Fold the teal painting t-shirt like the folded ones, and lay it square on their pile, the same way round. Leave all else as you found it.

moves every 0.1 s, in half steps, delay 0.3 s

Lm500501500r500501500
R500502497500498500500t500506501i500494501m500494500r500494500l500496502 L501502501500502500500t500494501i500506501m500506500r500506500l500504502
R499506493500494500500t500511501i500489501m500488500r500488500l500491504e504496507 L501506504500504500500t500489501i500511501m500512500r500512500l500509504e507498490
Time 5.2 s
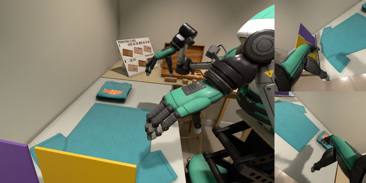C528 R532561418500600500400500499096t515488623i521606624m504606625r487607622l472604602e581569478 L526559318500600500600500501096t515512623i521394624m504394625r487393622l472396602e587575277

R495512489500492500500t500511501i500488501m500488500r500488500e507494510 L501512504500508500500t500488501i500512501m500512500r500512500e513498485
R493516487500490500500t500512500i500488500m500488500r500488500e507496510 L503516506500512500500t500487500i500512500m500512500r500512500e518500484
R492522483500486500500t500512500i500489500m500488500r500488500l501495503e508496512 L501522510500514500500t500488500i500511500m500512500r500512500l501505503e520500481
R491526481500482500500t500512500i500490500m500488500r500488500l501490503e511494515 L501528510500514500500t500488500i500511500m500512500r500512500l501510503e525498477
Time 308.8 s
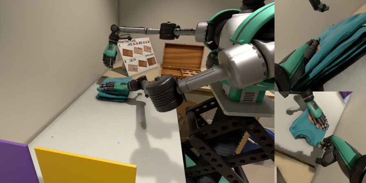C528 R462575491493594533480531407040t515520624i521574626m504574625r488575622l473576609e548518484 L472611444459590513586543472030t555396574i527356596m504346601r482354597l460377585e524552350

Lt500500501m500501500r500501501
Lm500500499
Lm501501500
Lt501501501m500500501
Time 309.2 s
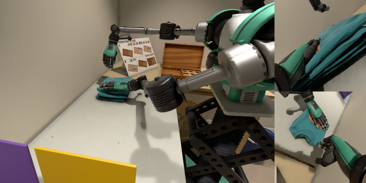C528 R462575491493594533480531407040t515520624i521574626m504574625r488575622l473576609e548518484 L472611444459590513586543472030t556396574i527356596m504346602r482355597l460377585e524552350

Lm500500501
hold
Li501501501m500499499
Lt500500501m500498497
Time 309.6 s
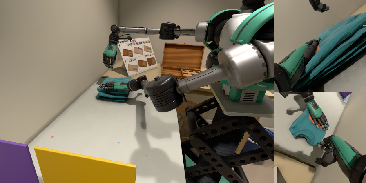C528 R462575491493594533480531407040t515520624i521574626m504574625r488575622l473576609e548518484 L472611444459590513586543472030t556396574i527356597m505346601r482355597l460377585e524552350

Lm500498497
Lt501500500i500501501
Lt499500500m500498496
L500504497t502500499m500498496
L500504494t500500499m500498496
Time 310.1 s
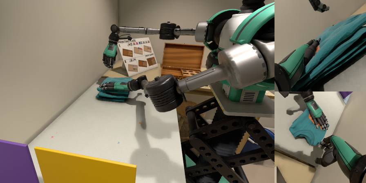C528 R462575491493594533480531407040t515520624i521574626m504574625r488575622l473576609e548518484 L472611444459590513586543472030t556397575i527357597m504346602r482355597l460377585e524552350

L500502494t501500500m500498495
L500502492t498500501m500497494
L499504490t499500501i499500500m500496492
L500504489m500495491r499500501
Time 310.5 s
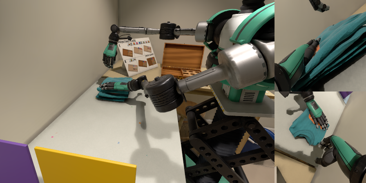C528 R462575491493594533480531407040t515520624i521574626m504574625r488575622l473576609e548518484 L472611444459590513586543472030t557396574i527357597m505346602r483355597l460377585e524552349

L500502489t499500500m500498496
L500502489m500502503
L499504490t499500500m500505508r499500500
L499504490m500503505r499499499
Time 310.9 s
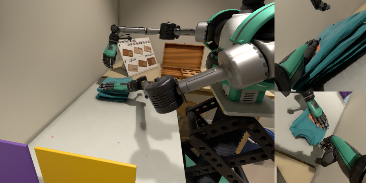C528 R462575491493594533480531407040t515520624i521574626m504574625r488575622l473576609e548518484 L472611443459590513586543472032t557396574i527356597m505343596r483355597l460377585e524552348

L500502492m500502503
L500504492t499500501i500501501
hold
Lm500501501
